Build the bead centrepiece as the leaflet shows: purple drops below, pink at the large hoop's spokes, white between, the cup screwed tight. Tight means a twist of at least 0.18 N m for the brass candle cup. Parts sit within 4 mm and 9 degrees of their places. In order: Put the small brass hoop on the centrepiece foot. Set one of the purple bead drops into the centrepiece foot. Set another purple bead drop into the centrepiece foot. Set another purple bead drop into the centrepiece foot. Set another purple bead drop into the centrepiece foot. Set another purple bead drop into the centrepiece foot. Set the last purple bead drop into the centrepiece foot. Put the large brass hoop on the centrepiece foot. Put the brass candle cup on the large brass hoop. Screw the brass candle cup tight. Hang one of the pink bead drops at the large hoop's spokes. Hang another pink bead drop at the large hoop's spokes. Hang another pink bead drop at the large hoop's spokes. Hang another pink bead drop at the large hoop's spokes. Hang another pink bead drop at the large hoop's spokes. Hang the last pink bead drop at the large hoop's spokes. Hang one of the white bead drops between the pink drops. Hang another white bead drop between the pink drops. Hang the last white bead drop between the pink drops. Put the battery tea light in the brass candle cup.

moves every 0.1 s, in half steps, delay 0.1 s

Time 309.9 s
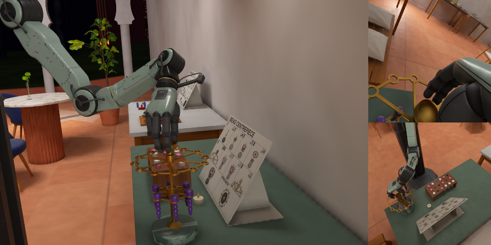C514 R485577496504600495468496405056t520518649i531594650m508594650r486549580e413553559

Re492478503
Re490474504
Re490472504
Re490470504
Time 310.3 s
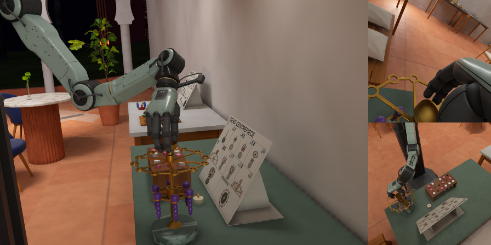C514 R485577496504600495468496405056t520518649i531594650m508594650r486549580e412548560

Re490470504
Re490468504
Re492470503
Re494472503
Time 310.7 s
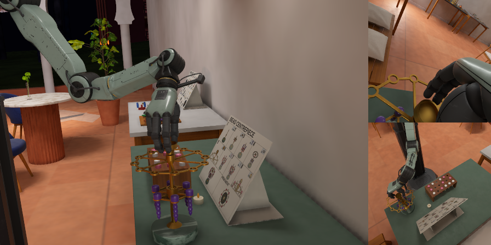C514 R485577496504600495468496405056t520518649i531594650m508594650r486549580e410541560

Re494476503
R500498500e496482501
Re498488500
hold
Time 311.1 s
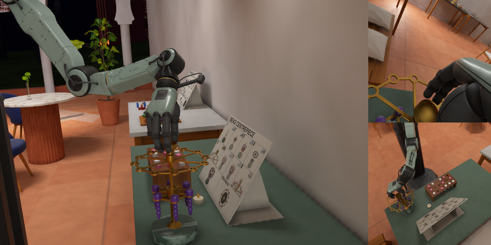C514 R485577496504600495468496405056t520518649i531594650m508594650r486549580e409536561

hold
hold
R500498500502494502500
R500498500505486503500t500501500i500499500m500499500
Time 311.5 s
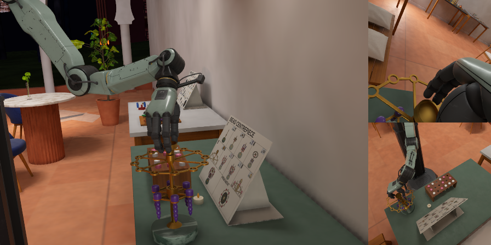C514 R485577496504600495469497405056t520518649i531594650m508594650r486549580e409535561

R500498498505478505500
R500498498505472505500
R502498500505460503500
R500500500502446502500
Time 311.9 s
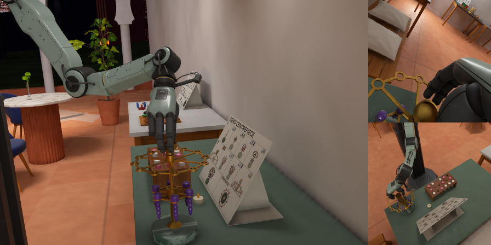C514 R485577496501600499488500401054t520519649i531593650m508593650r486549580e407536560

R498500500500436500500
R498500500500432498500
R498500498500430498500
R498500498500430498500
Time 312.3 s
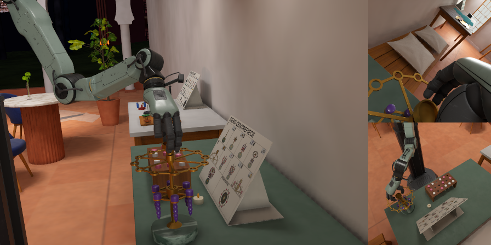C514 R485577497500600500536500407054t520519649i531593650m508593650r486549580e397542561

R500500500500432498500
R500500500502434498500
R500500500502434498500
R500498500500434498500
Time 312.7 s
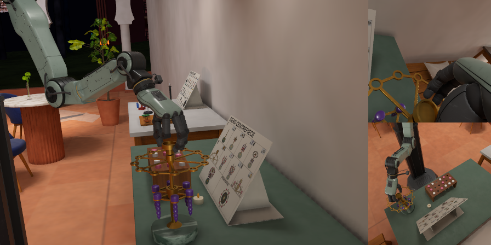C514 R485577497500600500578500438054t520519649i531593650m508593650r486549580e390544559

R500498500502434500500
R500500500502434500500
R500500498502432500500
R500500500502430500500
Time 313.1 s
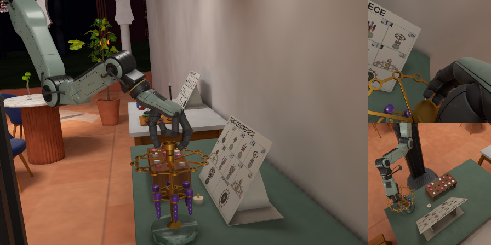C514 R485577497500600500599500485054t520519649i531593650m508593650r486549580e390542552

R500498500502428500500
R500500500502426500500
R500498500502428500500
R500498500502428502500
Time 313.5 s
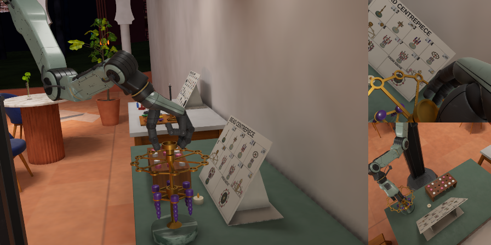C514 R484577498501600500592500540054t520519649i531593650m508593650r486549580e396535541

R500498498502430502500
R498498500502436502500
R498498500500448502500
R500496502500462500500
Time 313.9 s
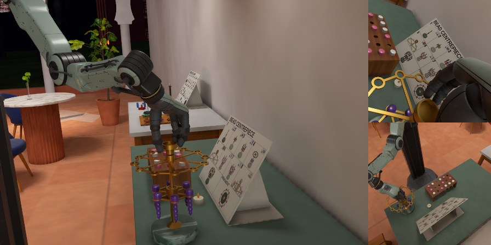C514 R484577498500600500561500580054t520519649i531593650m508593650r486549580e406522530

R500496502500476500500
hold
hold
hold
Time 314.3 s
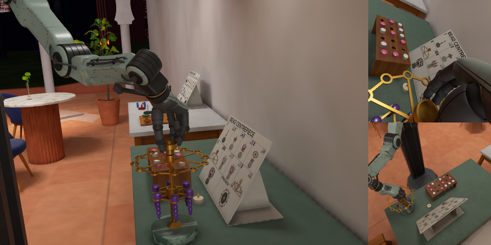C514 R484576498500600500548500588054t520519649i531593650m508593650r486549580e411515527

R500502500t500503500i500496500m500496500
R500504502t500507500i500493500m500492500
Rt500510500i500490500m500490500
Rt500511500i500490500m500489500
Rt500499500i500498500m500499499
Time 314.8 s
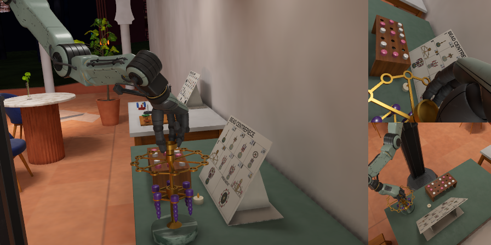C514 R484577498500600500548500588041t520525649i531586650m508586651r486549580e411515527

Rt500503499i499499499m500497498r500500499
R500500498t500508498i499497499m500496498r500500497
Rt500512498i499495499m500494498r500500496
Rt500510498r500500496
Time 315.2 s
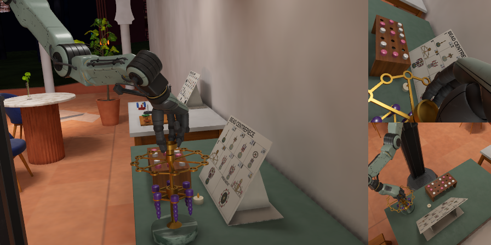C514 R484577498500600500548500588039t520526649i531584650m508585650r486549578e411515527

Rr500500497
Rr500500497
Rr500501497
hold
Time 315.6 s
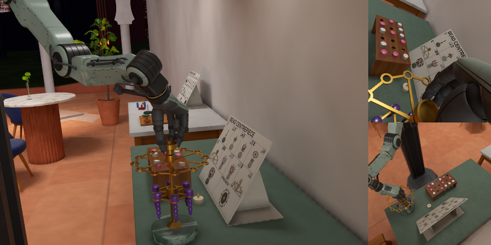C514 R484577498500600500548500588039t520526649i531584650m508585650r486549573e411515527

Rr500501497
R500498500500506500500
R500498500500514500500r500501497
R500500500500526500500
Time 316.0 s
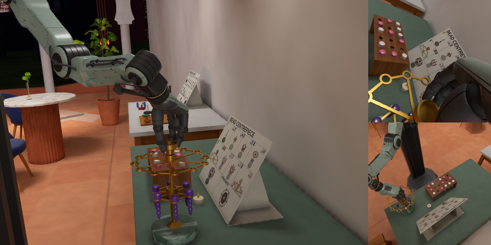C514 R484577498500600500551500586039t520526649i531584650m508584650r486550570e411516527

R500500500500540500500
R500500500500546500500r500501499
R500500500500546500500
R500500500500546500500
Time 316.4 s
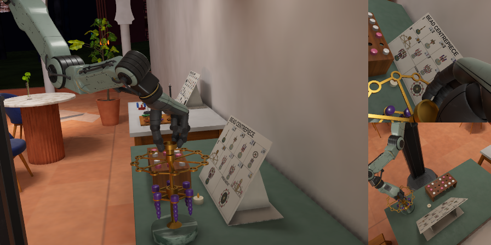C514 R484577498500600501575500567039t520526649i531584650m508584650r486551568e405525532

R500500500500548498500
R500500500500548498500
R500500500498546500500
R500500500498546500500
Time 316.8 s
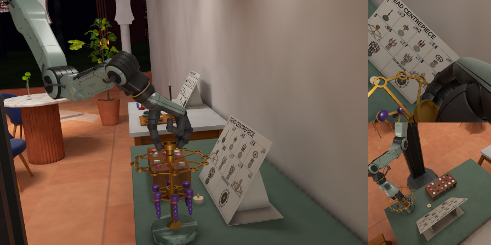C514 R484577498500600501594499535039t520526649i531584650m508584650r486552568e397534539

R500502500500546500500
R500500500500546500500
R500500498500546500500
R500500498498546500500
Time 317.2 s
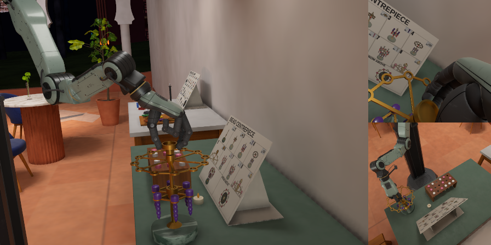C514 R485577498500600501600500500039t519526649i531584650m508584650r486552568e392539547

R500500500498548500500
R500500500500548500500
R500500500500546500500
R500500500498546500500
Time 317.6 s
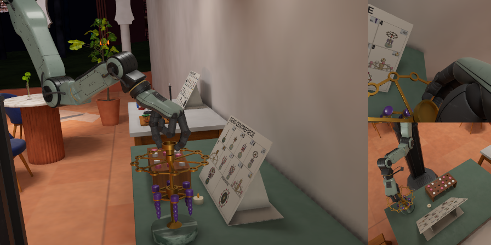C514 R485577497501600501593500464039t520526649i531584650m508584650r486552568e389543554

R500500500498546500500
R500500500500546500500
R500500500500548500500
R500500500500548502500
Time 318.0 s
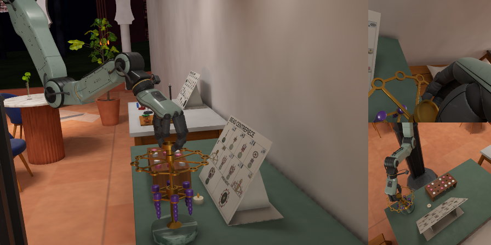C514 R485577497501600501574500433039t520526649i531584650m508584650r486552568e389544558

R500500500500546502500
R500500500498546500500
R500500500498546500500
R500500500500546502500
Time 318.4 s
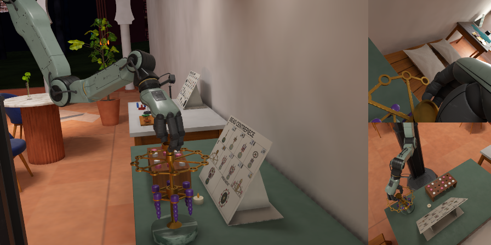C514 R485577497501600500545499411039t519526649i531584650m508584650r486552568e393544561

R498502500500548502500
R498502500500548500500
R500500500500546500500
R500500500500546502500
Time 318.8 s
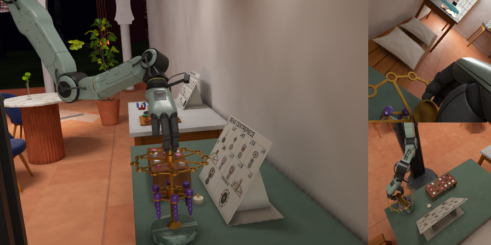C514 R485577496501600500510500400039t519526649i531584650m508584650r486552568e399541561

R500502500500546502500
R500502500500546502500
R500500500500546502500
R500500500500546500500
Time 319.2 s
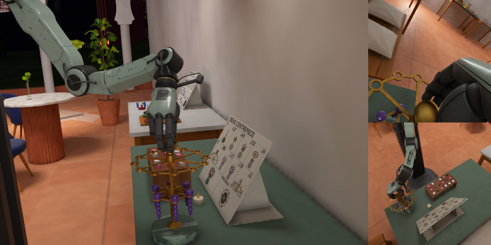C514 R485577496501600500474500404039t519526649i531584650m508584650r486552568e408535560

R500500502500546500500
R500500502500548502500t502510498m500496499
R500500500500548502500
R500500500502546500500
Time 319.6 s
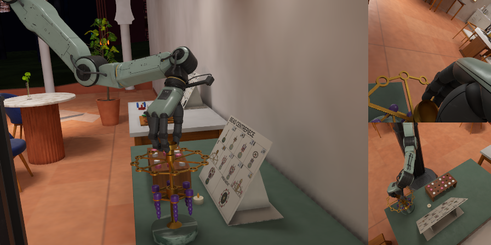C514 R484577496500600499440499420038t520526648i531584650m508584650r486552568e418527557

R500500500502546500500
R500500500500540500500
R500500500500530500500
R500500500502520500500
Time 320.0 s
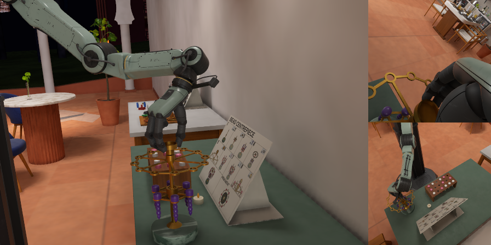C514 R484577496500600499418499443038t520526648i531584650m508584650r486552568e427516552

Rt501506499i500497499m500497499
R500500500500502500500
hold
hold
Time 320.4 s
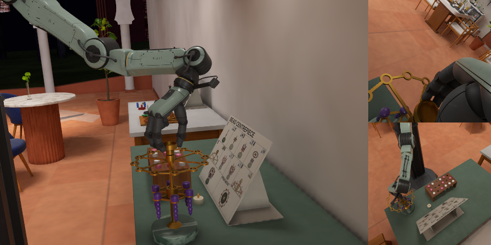C514 R484577496500600499414500449039t520526648i531584650m508584650r486552568e430512550

Rt500503500i499498500m500498500
Rt500499500i500499500m500499500
Ri500501500m500501500
hold
Rt500499500i500501500m500501500
Ri500502500m500502500
Rt500495500i500506500m500506500r500500501
Rt500495500i500507500m500508500r500498505
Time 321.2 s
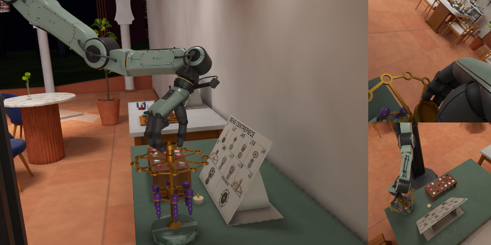C514 R484577496500600499414500448044t520523648i531587650m508587650r486552568e430512550

Rm500505500r500499506
Rt500499500i499502500r500499507
Rr500499506
Rr500498505
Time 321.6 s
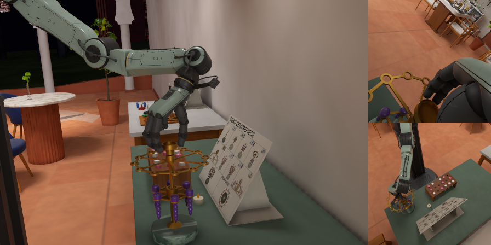C514 R484577496500600499414500448054t520519648i531593650m508593650r486550575e430512550

Rr500499503
hold
hold
R500500500500484500500
R500500500500466500500
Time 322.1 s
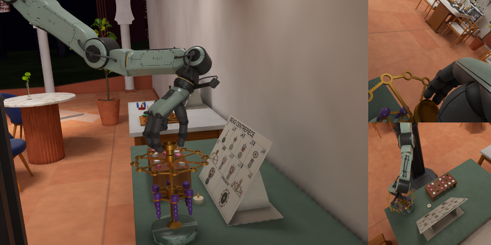C514 R484577496500600499414500448054t520519648i530593650m508593650r486549579e430512550

R498500502500454500500
R498498502500444500500
R498500502500436500500
R500502500500432500500
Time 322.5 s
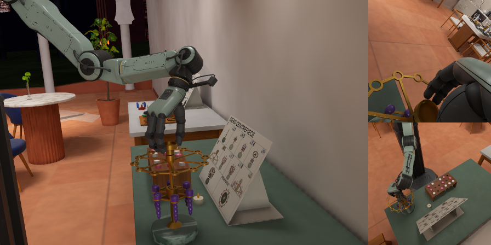C514 R484577496500600500437500423054t520519648i530593650m508593650r486549579e421524555

R500502500498428498500
R500502500498428498500
R498502500500428498500
R498500500500428498500
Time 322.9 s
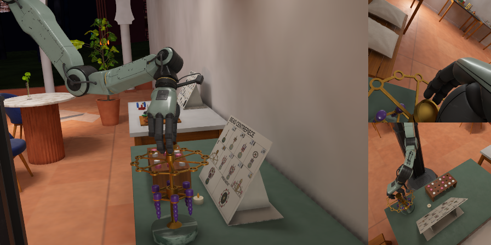C514 R485577496500600500486500401054t520519648i530593650m508593650r486549579e406536560

R500500500500430500500
R500500500500430500500
R500500500502432498500
R500500500502434498500
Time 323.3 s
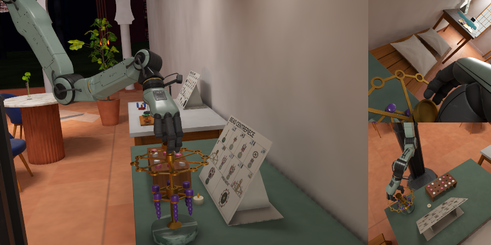C514 R485577497499600499541500409054t520519648i530593650m508593650r486549579e395543561

R500500498502434498500
R500502498502434498500
R500502500502434498500
R500500500502434500500
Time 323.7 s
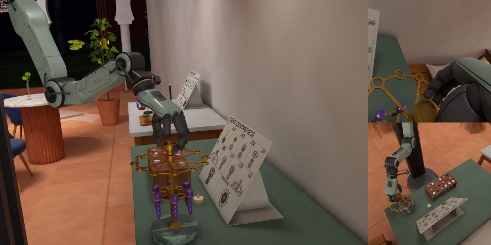C514 R485577497500600500581500441054t520519648i530593650m508593650r486549579e389544558

R500500500502434500500
R502500500502434500500
R502500500502432500500
R500498498504430499500
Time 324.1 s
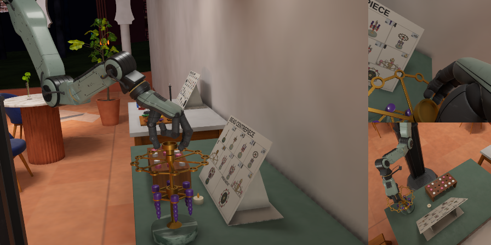C514 R485577498500600499599500488054t520519648i530593650m508593650r486549579e390542551

R500498498504428499500
R500500500502428500500
R500500502502428502500
R500498500502430502500
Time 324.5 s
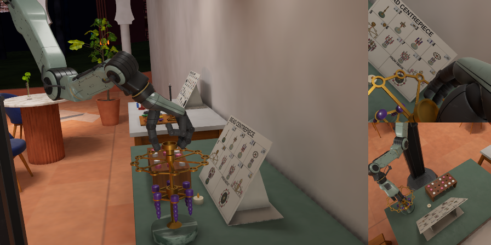C514 R484578498501600499591500542054t520519648i530593650m508593650r486549579e397534539

R500496500502434502500
R500498500502442502500
R500498500502454500500
R500496500500472500500
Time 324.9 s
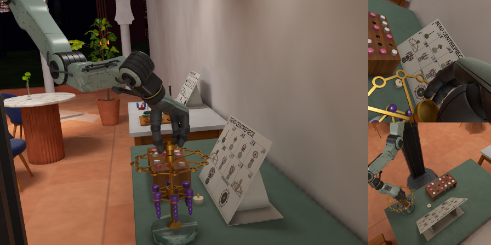C514 R484578498500600500559500581054t520519648i530593650m508593650r486549579e408520529

hold
hold
hold
Rm500499500
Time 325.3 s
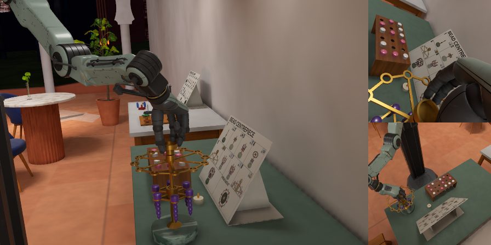C514 R484577498500600500548500588054t520519648i530593650m508593650r486549579e411515527

Rt500504500i500496500m500496500
Rt500507500i500493500m500492500
Rt500510500i500490500m500490500
Rt500511500i500490500m500489500
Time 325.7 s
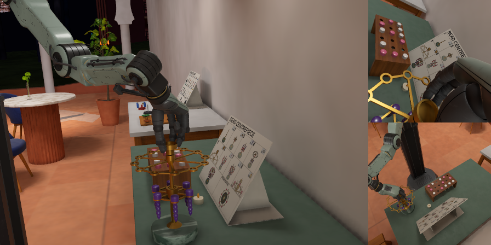C514 R484577498500600500549500587044t520524648i530587650m508587650r486549579e411515527

Rt500499500i500496500m500499499
Rt500502499i500499499m500498498
Rt500507498i500498499m500497498r500500497
Rt501511498i499497499m500495499
Ri499496499r500500496
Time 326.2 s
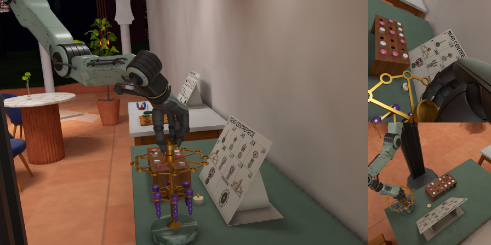C514 R484577498500600500549500587040t520525648i531585650m508584650r486549579e411515527

Ri499494499m500494499r500500497
Rr500500497
Rr500501497
Ri500495499r500501497
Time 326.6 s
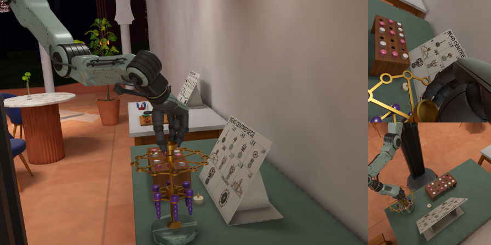C514 R484577498500600500549500587039t520526648i530584650m508584650r486549574e411515527

R500500500500506500500
R500500500500516500500r500501497
R500500500500528500500
R500500500500538500500
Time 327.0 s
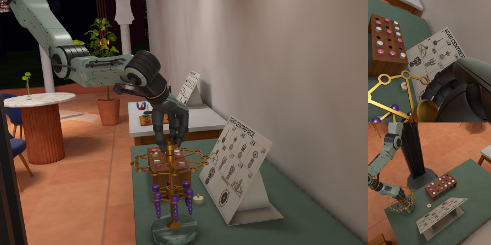C514 R484577498500600500554500584039t520526648i531584650m508584650r486550571e410517528

R500500500500544500500r500501498
R500500500500548500500
R498500500500548500500
R498502500500546500500
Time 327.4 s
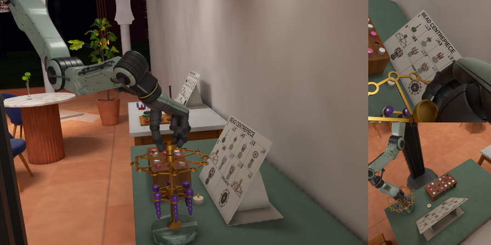C514 R484577498500600501578500562038t520526648i531584650m508584650r486551568e403527534

R498502500500546500500
R498502500498548500500
R498502500498548500500
R498502500500546500500
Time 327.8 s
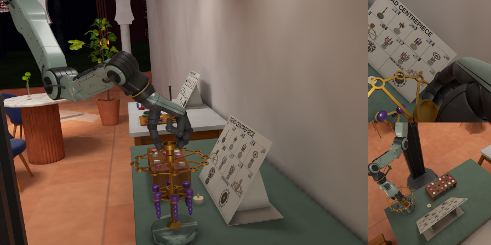C514 R484577498500600501595500530038t520526648i531584650m508584650r486551568e396535541

R500502500500546500500
R500502500500546500500
R500502500498546500500
R500500500498546500500
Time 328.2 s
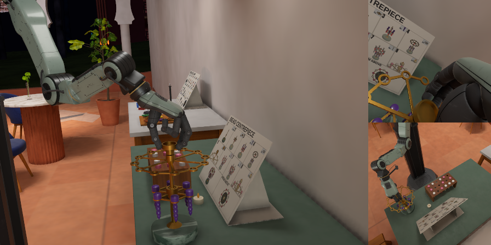C514 R485577497501600501600500494038t520526648i531584650m508584650r486551568e391541549

R500500500500546500500
R500502500500546500500
R498502500498548500500
R500500502498548500500
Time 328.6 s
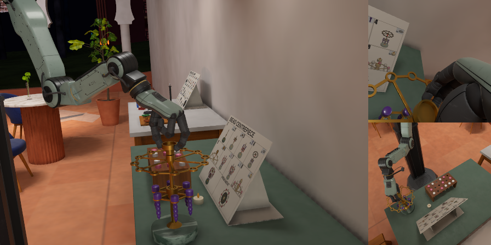C514 R485577497501600501591499459038t520526648i531584650m508584650r486551568e389544555

R500502502500546502500
R500502500500546502500
R500502500500546500500
R500502502500546500500
